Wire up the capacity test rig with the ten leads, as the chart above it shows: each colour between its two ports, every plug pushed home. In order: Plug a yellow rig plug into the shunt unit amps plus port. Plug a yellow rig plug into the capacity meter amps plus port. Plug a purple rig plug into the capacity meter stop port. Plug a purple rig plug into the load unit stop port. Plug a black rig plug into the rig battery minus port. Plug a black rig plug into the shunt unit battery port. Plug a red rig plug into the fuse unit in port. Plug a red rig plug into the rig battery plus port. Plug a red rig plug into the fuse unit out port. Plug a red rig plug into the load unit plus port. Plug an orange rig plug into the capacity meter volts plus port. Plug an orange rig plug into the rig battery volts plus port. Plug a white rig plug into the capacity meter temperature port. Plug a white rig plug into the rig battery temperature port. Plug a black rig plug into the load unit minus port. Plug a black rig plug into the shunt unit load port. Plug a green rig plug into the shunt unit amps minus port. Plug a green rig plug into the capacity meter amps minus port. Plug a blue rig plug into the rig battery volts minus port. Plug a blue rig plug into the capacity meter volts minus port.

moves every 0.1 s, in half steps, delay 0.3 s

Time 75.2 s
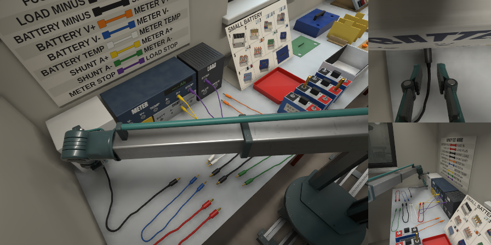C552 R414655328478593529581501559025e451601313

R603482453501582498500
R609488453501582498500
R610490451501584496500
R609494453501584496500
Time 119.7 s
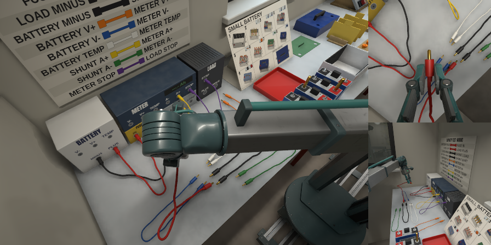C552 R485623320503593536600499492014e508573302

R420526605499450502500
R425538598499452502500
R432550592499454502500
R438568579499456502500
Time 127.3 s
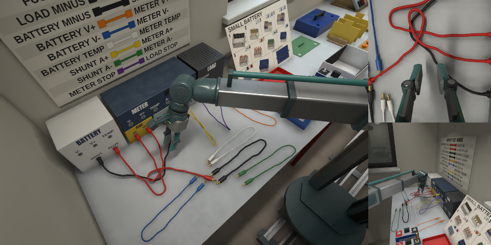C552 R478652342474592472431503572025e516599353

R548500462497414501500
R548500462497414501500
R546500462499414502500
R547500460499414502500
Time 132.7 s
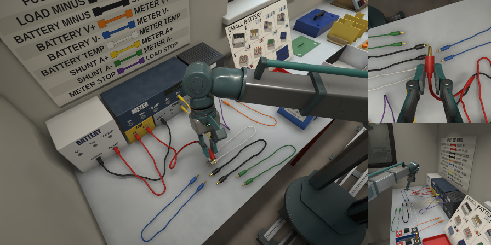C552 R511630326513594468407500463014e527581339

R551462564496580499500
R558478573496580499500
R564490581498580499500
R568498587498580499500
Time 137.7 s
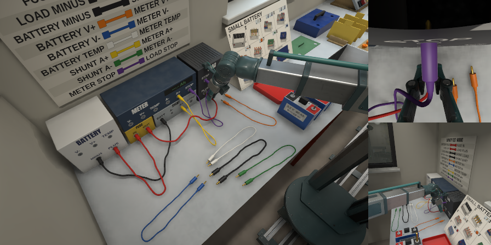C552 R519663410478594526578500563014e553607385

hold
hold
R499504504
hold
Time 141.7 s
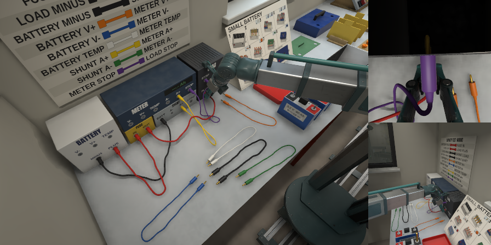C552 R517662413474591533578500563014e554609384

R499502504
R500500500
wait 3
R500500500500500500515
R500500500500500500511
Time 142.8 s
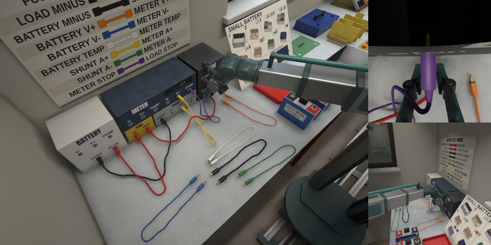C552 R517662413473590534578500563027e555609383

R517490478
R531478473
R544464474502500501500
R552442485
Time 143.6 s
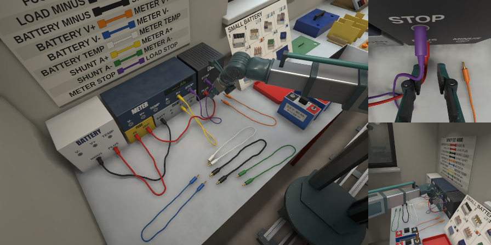C552 R524656409472590535578500563025e561605379

R538446518497492497481
R547498528495488496500
R551538534494484493500
R551570534492482493500
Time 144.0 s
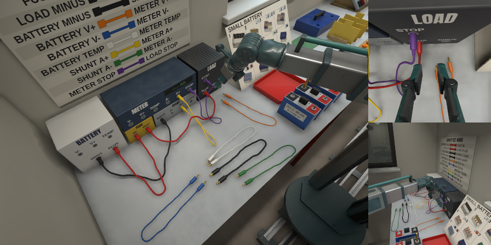C552 R530641410472590534578500563025e567592379

R546588530492480493500
R538590523494482493500
R529580515493484495500
R519556507
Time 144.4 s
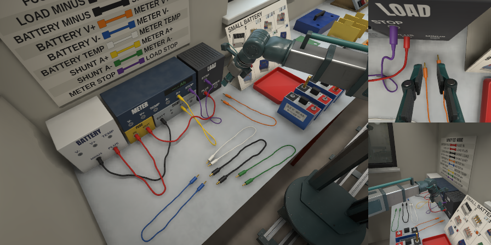C552 R537646414472592529572500569021e573593385

R509532503
hold
hold
hold
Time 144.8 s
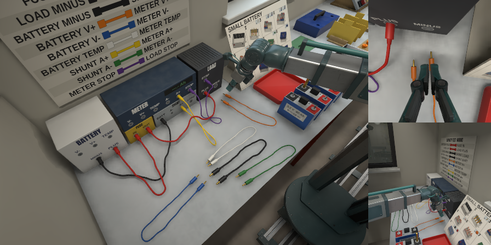C552 R542657417472593524566501575002e578602390

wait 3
R501498503
hold
hold
R500500500
hold
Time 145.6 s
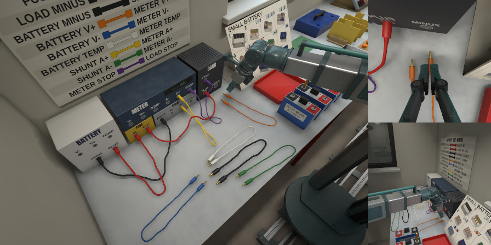C552 R542658417473593523566501575002e578604390

hold
R503512499502498501519
R504524500
R507536498
R507544498
R505546498
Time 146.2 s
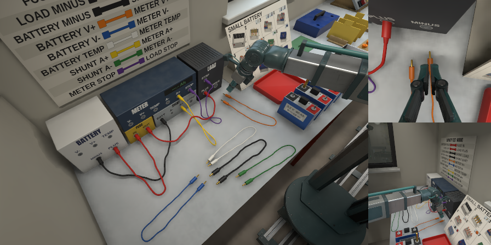C552 R542659417472593524566501575006e578604390

R503544497
R501536498
R500526500
R500516500
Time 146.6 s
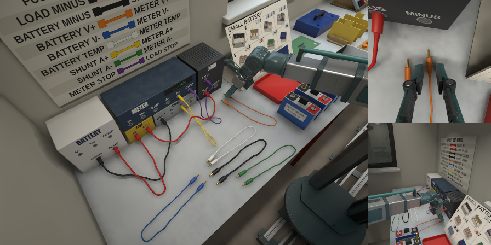C552 R543665417472593524565500576021e579609390

hold
hold
hold
R500500500500500500478
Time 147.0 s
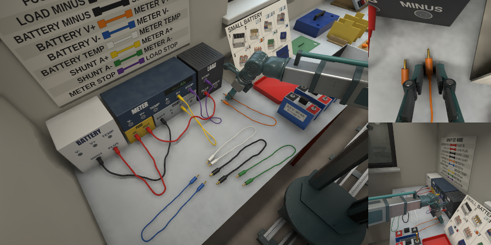C552 R543669417472593524565500576021e579613390

hold
hold
hold
hold
hold
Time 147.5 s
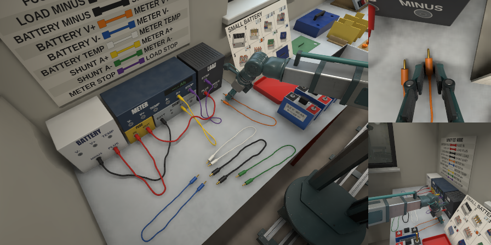C552 R543670417472593524565500576015e579613390

hold
hold
R500494500
R502482501
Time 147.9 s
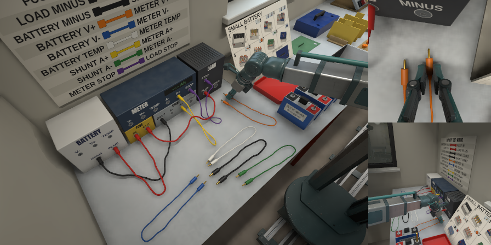C552 R543670417472593524565500576011e579613390

R501458498
R499430497
R496404494500502500500
R491382490500504500500
R487372484
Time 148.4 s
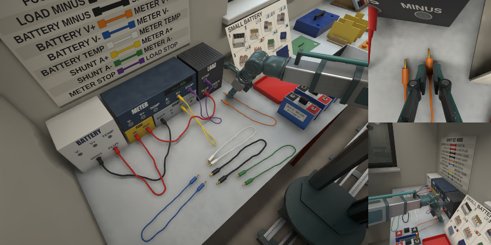C552 R544667417472593524565500576011e579611390

R479372477500506500500
R465378463500506500500
R447390448502506501500
R430408429500506500500
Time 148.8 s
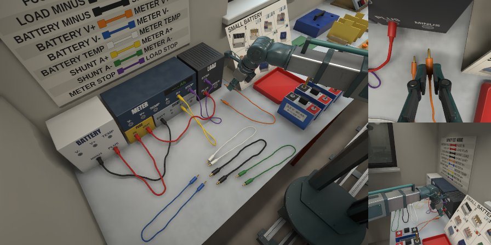C552 R543651415472593524566500575011e578598388

R418428416500506500500
R409450406500506500500
R403470400500506500500
R395482397500506500500
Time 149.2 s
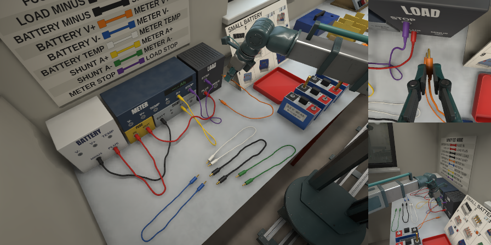C552 R536634409473593525569500573011e572583383

R387488396500506500500
R378492399500506500500
R370494402
R366494407500504500500
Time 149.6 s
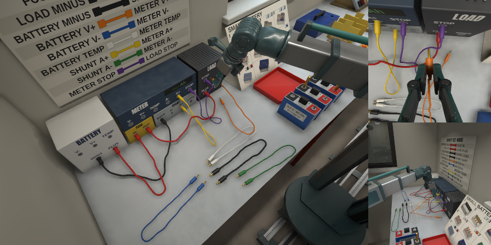C552 R521628395474593526571500570011e559578371

R365492411499504502500
R361492414499506502500
R359494420499506502500
R355498425500506500500
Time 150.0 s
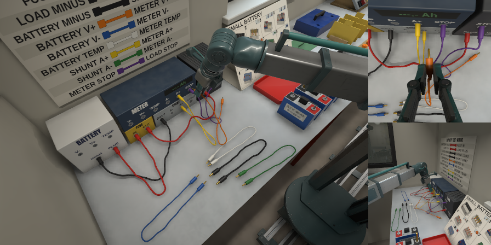C552 R502626380475593527573499568011e540577358

R356506429500506500500
R364516436
R377530448500504500500
R402548466499504502500
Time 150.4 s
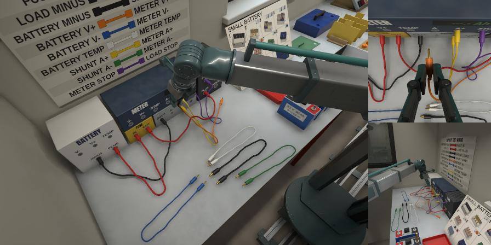C552 R481625368476593528575500566011e519575348

R431570491499504502500
R459580506499504502500
R481580512
R490560509
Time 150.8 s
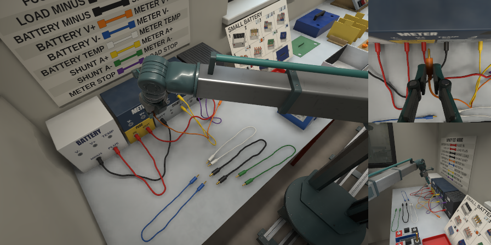C552 R461629359477593529577499564011e499578341

R497538503
hold
R500506500
hold
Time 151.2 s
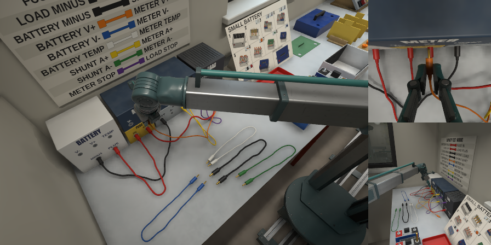C552 R456641360477593529578500563011e494589342

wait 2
R502504505
R504506508
R500506511
R498504512
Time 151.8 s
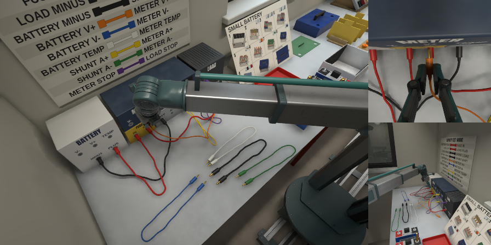C552 R456643360477593529578500563011e494591342

R493502512
R493502514
R493502514
R491502518
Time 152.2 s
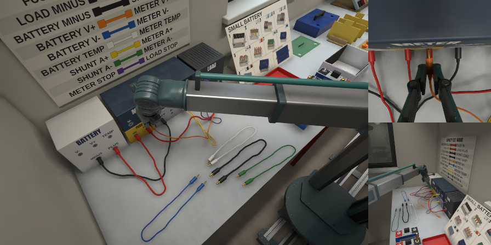C552 R456643362477593529578500563011e494591343

R490504522
R489504524
R490504522
R492504522
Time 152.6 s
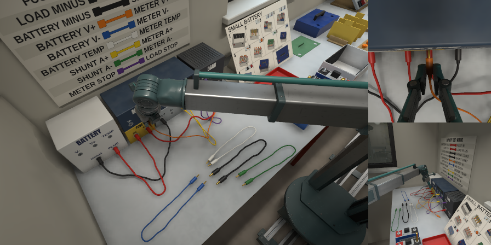C552 R455643363476593529578500563011e493591344

R489504524
R488504526
R488504527
R490506526
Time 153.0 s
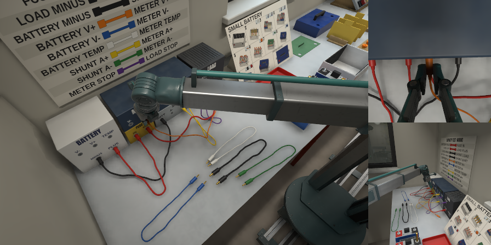C552 R454643364477593528578501563011e492591346

R499502502500500500500
hold
hold
hold
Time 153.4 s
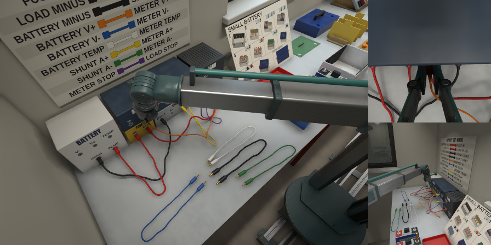C552 R453643365477593527578501563011e491591347

hold
hold
R500500500500500500500
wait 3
R500500500500500500514
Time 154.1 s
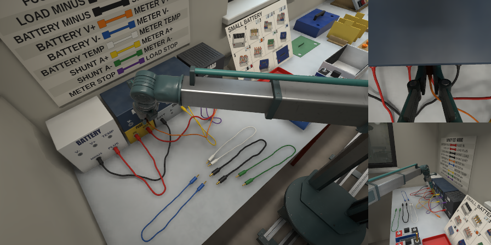C552 R453643365477593527577501563011e491591347

R500500500500500500512
hold
hold
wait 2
R500498500
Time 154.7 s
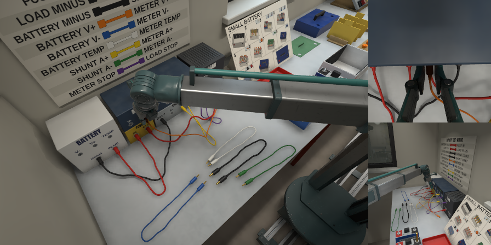C552 R453643365477594527578501563022e491591347

R505480493502500501500
R514460486
R529446490502504501500
R547444500500510500483
R565452520500516500500
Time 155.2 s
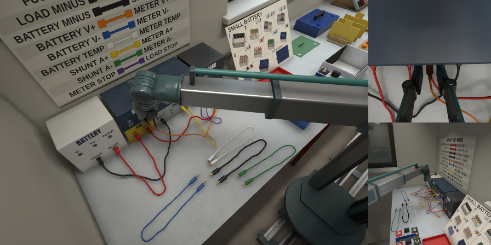C552 R453643365477593527577501563023e491590347

R580464536500522500500
R593474549501528498500
R602480557501534498500
R610486565501540498500
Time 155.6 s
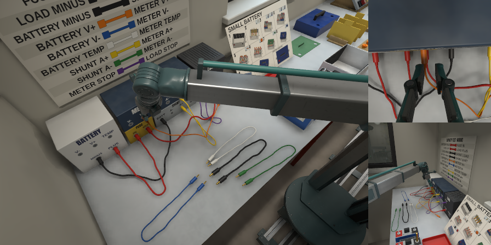C552 R459635364478593528580501560014e496583346

R617492569500544500500
R623498576501546498500
R625502583501548498500
R625510587501550498500
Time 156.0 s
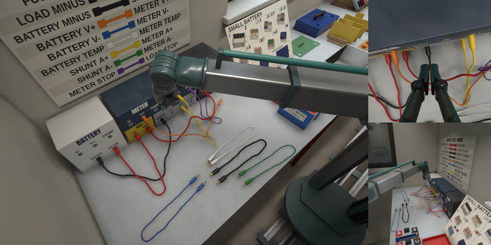C552 R473631372483593532588500547002e508580351

R622516586501552498500
R620526583501552498500
R617532582501552498500
R612542578501550498500
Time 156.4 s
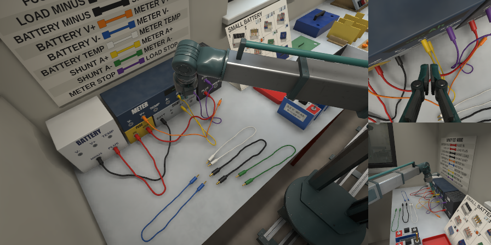C552 R492631384491593535597500524002e521580359

R605548573501548498500
R593558565501544498500
R580570553501542498500
R562580540501538498500
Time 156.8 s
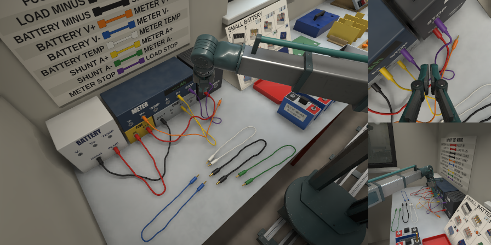C552 R510636397502593536600500497002e533584369

R543584527503534499500
R526582516503528499500
R514574507500522500500
R506554502500514500500
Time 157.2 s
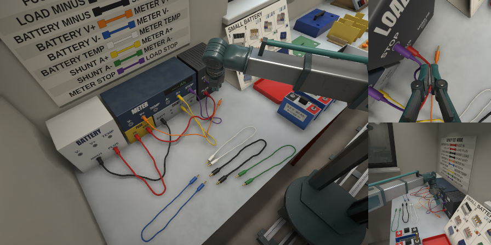C552 R523645406510593535597499474002e541593377

R502532501
hold
hold
hold
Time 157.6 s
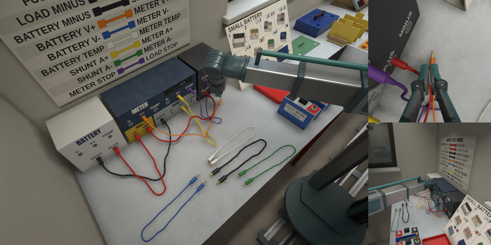C552 R527657408515593533592499461002e542603380

hold
R514512507500500500519
R526526516500502500500
R530536528
R525540535502504501500
